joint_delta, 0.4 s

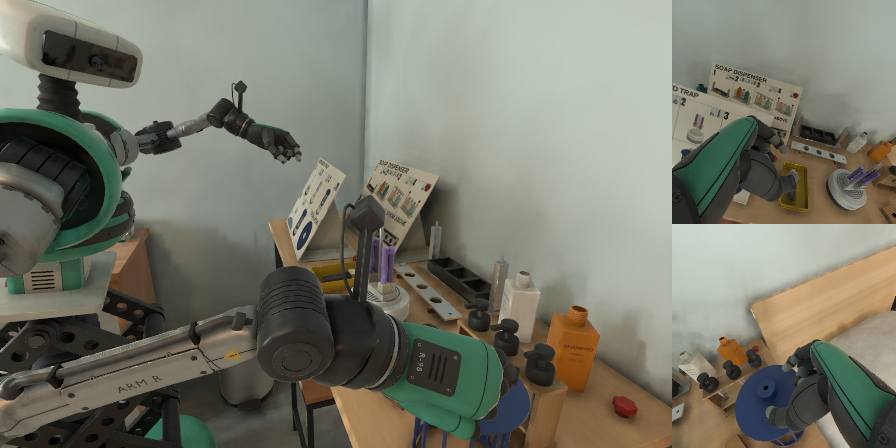R joints -28 57 54 98 76 -48 50, 465 -603 183, 61 44 -66, 58 -81 -1, 37, tips 15 11 124, 15 82 126, 6 44 74, -10 40 66, -21 39 60. L joints 99 61 -74 128 -118 56 -71, 506 54 325, 21 -74 -64, -96 -27 0, 17, tips 15 -25 124, 16 -69 125, 7 -43 74, -10 -40 66, -22 -39 60. Torso joints 232. Camera 211 -812 442, 42 85 -31, 90 -44 0

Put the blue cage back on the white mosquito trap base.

R494509481496484523525499t501501501i500500500m500500500r500501499l500500499 L500500500501500501501501t500499500i500500500m499500500r500500499l500501499
